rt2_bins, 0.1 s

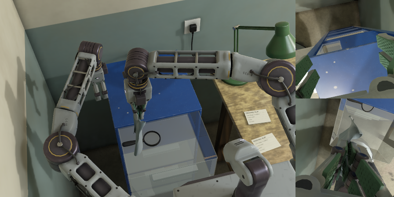R 452 203 474, 0 7 -100, 1 -100 -7, 4. L 726 325 339, 13 2 -99, 99 9 13, 112. Camera -300 291 1466, 62 -10 -77, -23 -97 -5

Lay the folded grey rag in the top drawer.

0 128 130 115 126 128 128 254 128 128 128 128 128 128 0
